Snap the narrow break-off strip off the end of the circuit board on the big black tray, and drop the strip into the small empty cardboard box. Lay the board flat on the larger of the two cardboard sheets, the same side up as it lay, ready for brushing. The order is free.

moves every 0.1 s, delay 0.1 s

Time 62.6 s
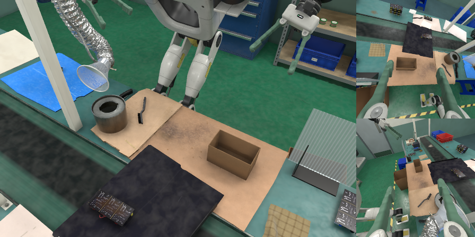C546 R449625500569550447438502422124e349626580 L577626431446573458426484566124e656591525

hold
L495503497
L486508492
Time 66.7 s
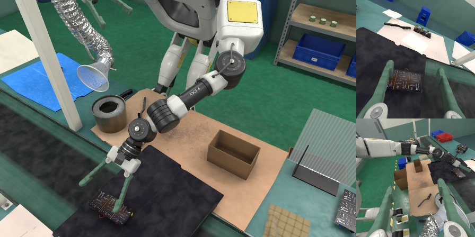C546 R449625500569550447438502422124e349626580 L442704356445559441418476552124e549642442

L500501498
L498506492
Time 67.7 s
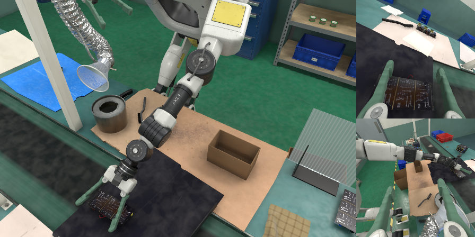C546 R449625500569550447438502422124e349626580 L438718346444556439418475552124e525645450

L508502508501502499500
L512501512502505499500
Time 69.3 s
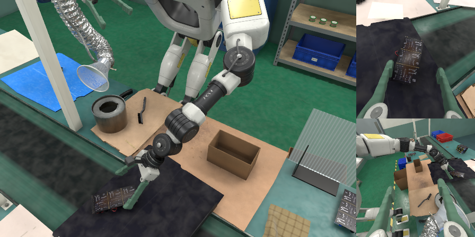C546 R449625500569550447438502422124e349626580 L457723374437574479467499594124e556636439

L502501504
hold
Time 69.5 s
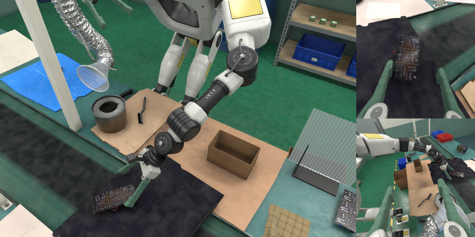C546 R449625500569550447438502422124e349626580 L458723376436574479469501595124e559636439

hold
L498500493
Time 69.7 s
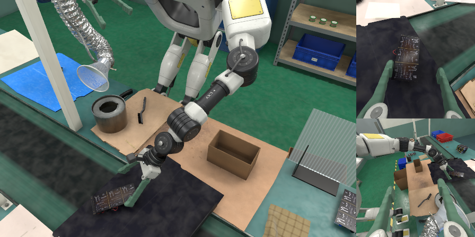C546 R449625500569550447438502422124e349626580 L458724376436574479469501595124e559636439

L497500486501499500488
L496500484500498500500
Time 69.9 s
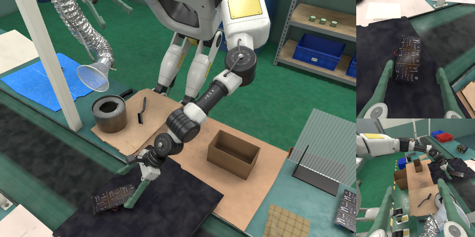C546 R449625500569550447438502422124e349626580 L457724374436574479469500595124e558636439

L496500484500498500469
L496499488
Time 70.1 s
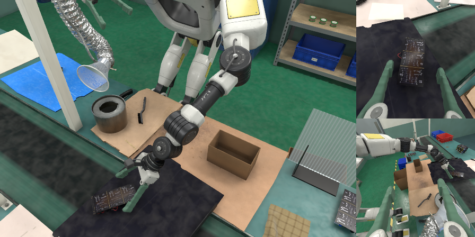C546 R449625500569550447438502422124e349626580 L457724371437574479468500595124e553636439

L498499493499499500500
L500501497
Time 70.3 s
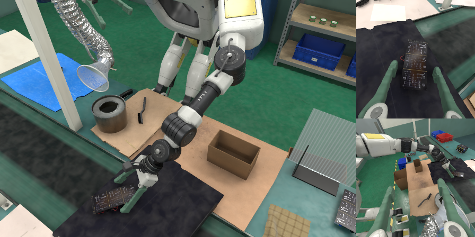C546 R449625500569550447438502422124e349626580 L455723368437574478467500594097e549636439

L500501499
hold
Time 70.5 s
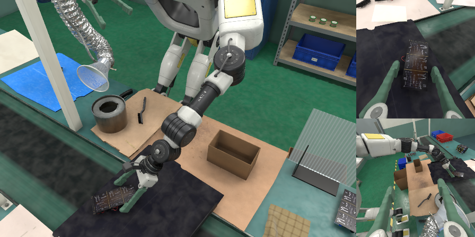C546 R449625500569550447438502422124e349626580 L456724368437574478467500594093e549636440

L500500500500500500460
L500500500500500500460
L500500500500500500460
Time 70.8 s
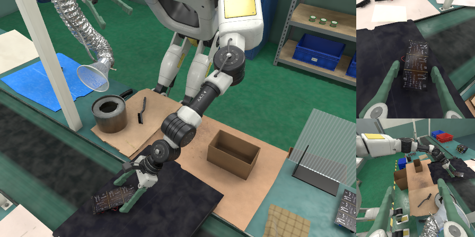C546 R449625500569550447438502422124e349626580 L455724368437574478467500594093e549636440

L500500500500500500460
L500500500500500500460
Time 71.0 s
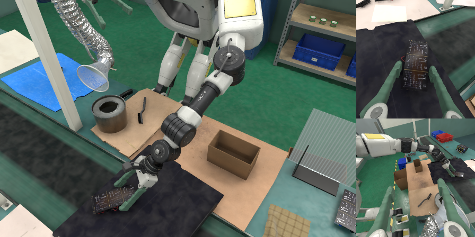C546 R449625500569550447438502422124e349626580 L455724368437574477467500594073e549636440

L500500500500500500490
L500500500500500500490
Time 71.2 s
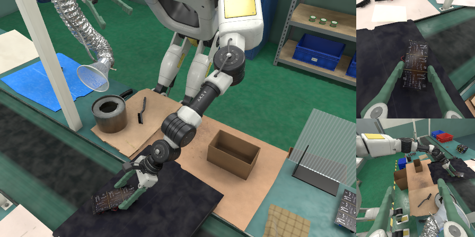C546 R449625500569550447438502422124e349626580 L455724368437574478467500594067e549636440

L500500500500500500490
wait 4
R501502499501501502460 L500487502
R501504498502501504460 L501472505501500500500
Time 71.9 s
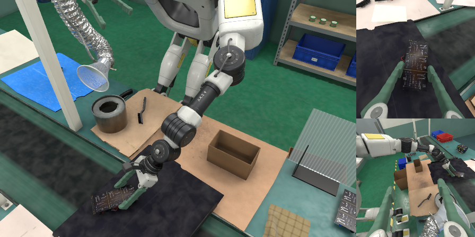C546 R449625500569550447438502422124e349626580 L455724368437574478467500594067e549636440

R504504499503502506460 L503462512502501499500
R506505500503502508500e501474485 L504458521504502499500
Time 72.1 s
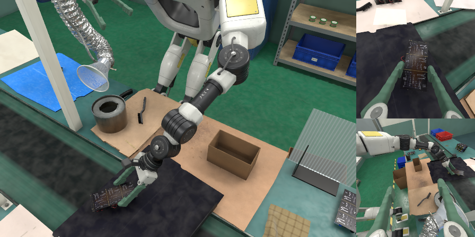C546 R449626500567552447437501422123e349624578 L455718369437574478466500594067e553633438

R507505502503502509460e501463486 L505459529507503499500
R507504503504503510460e503461483 L506463534510503498500
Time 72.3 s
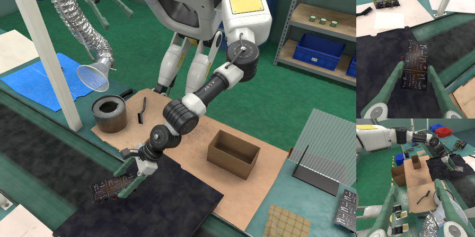C546 R451627499563557447436500423101e350619574 L456709373438575480467498594067e559628437

R506505503503503510460e506460483 L507466538511504498500
R504506502502503510460e507460486 L508468540511504498500
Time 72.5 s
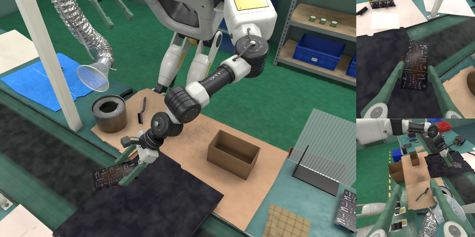C546 R452628500558563448435497424079e350610571 L458700380438577486469492595067e564623436

R501507500502502510460e508461488 L508470542512504498500
R499508498502502511470e509462490 L509471542512505497500e504490498
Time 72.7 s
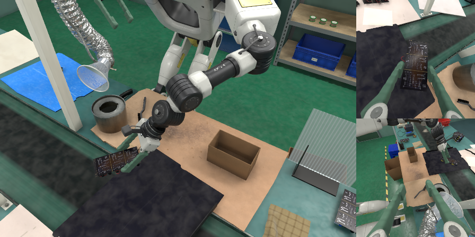C546 R453630500551568448433493426052e352602568 L460693389439579494471486595067e568619435

R497508496501502511500e510464490 L510473543513505497500e507486499
R496507494500501510500e511467493 L510475544513505497500
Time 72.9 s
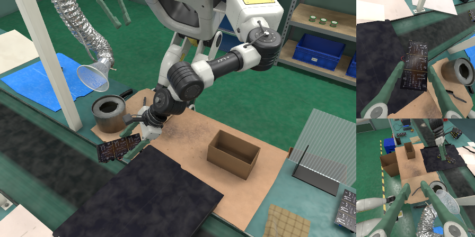C546 R453631500545573448433489427024e354593565 L462687398441581502474478594067e570617435

R496506494500501510500e512468493 L510474544513505497500
R495506494499500511500e514469492 L510474545514505497500
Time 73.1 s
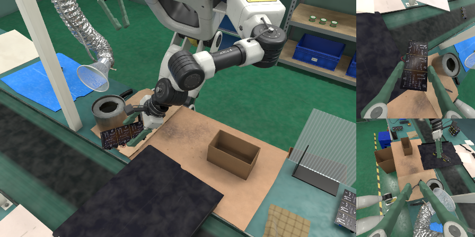C546 R452633499539576448433484427022e356586564 L464681408443581512476470592067e572613435

R495506493498499511500e513471494 L511474545514505497500
R496507493498499510500e513471496 L511475544514505497500
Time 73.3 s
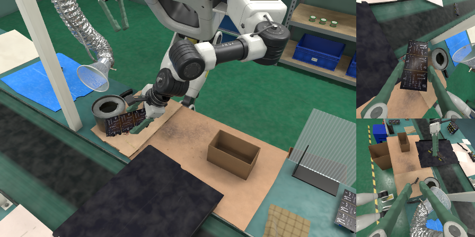C546 R451634497532579447435478427022e359579562 L466675418445581521478462590067e574611435

R497507493497498510500e512475496 L511475544514505497500e506486502
R497505493496497509500e512484493 L512474544514505498500e509484500
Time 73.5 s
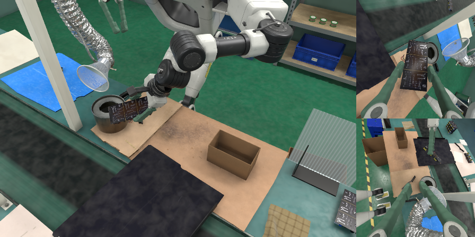C546 R450636496526580447437472427022e362573561 L469670427448580531480454586067e575609435

R498506493497496509500 L512474544513505498500e509485502
R498506492497495509500 L512474544513505497500e507487502
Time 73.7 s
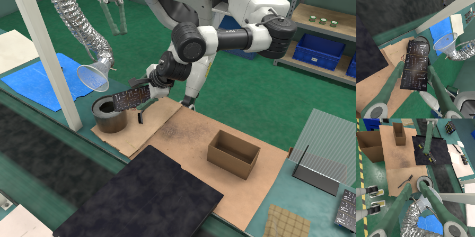C546 R450637494522580445441466427022e364569560 L472664437450577540482446582067e578606436

R500506492496494508500 L512473543513504497500
R500506492496494507500 L512472543513504497500
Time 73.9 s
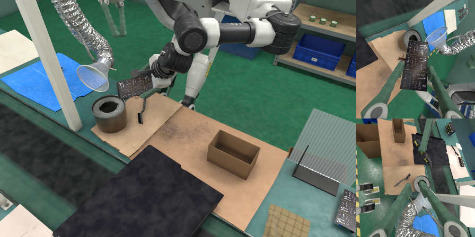C546 R449639492519581444447460425022e367569557 L474659447453574548484439578067e580603436

R501506493496494506500 L512471543512505498500
R502506493497494506500 L511471542512505498500
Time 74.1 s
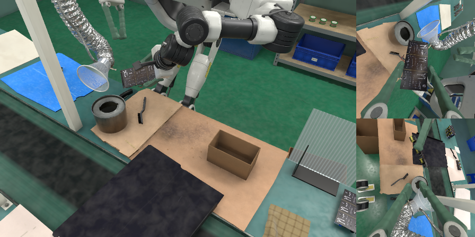C546 R449640490517580442453455424022e368569555 L477653456456571556484433572067e582602436

R503505494498494505500 L510472539511504498500
R503504495498495504500 L510474536509503498500
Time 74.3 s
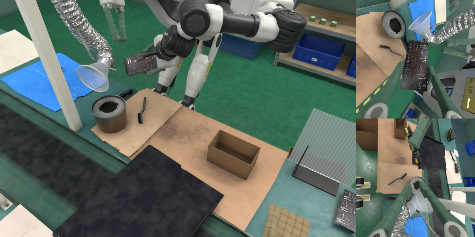C546 R450641489516579441459451423022e369570553 L480646465459567563485428567067e583602437

R503504495498496502500 L508478529507502499500
R504504496499498501500 L505484520506502500500
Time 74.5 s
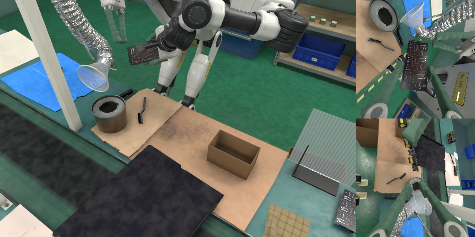C546 R450642488516579441464449422022e370571552 L482641473462563567485424563067e585602437

R502502497 L502491510
hold
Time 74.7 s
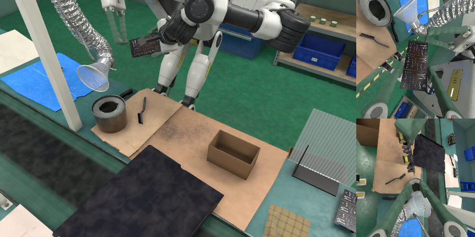C546 R451643487516579441466448422022e370572551 L484637478463561570486422560067e586603437

hold
hold
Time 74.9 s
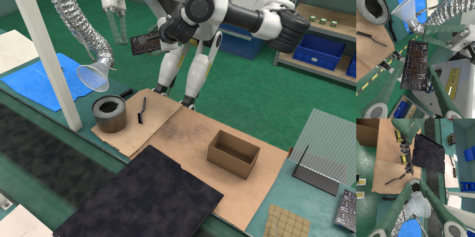C546 R451643486516579440466448422022e370572551 L484636479463560571486421559067e586603437

R505502497
R511504493500499500500
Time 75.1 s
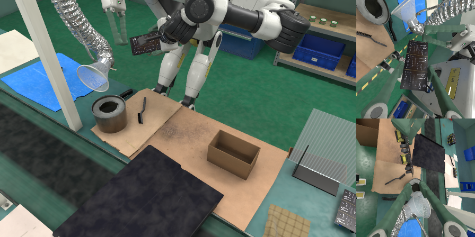C546 R451643486516579440466448422022e370572551 L484636479463560571486421559067e586603437

R513504491
R513503492
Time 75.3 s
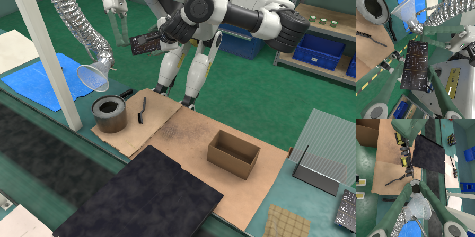C546 R454644485517579441466448422022e372572548 L484636479463560571486421559067e585603437

R511502494500500501500
R510500496e511494492
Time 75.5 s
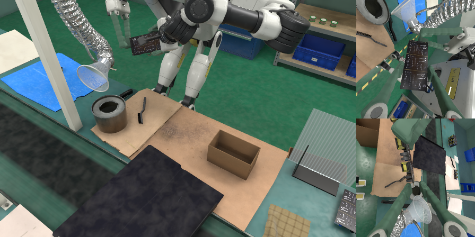C546 R456645483517579441466448421022e375572546 L484636478463560571486421559067e585603437

R507499497e508491497
R505499499e505491500
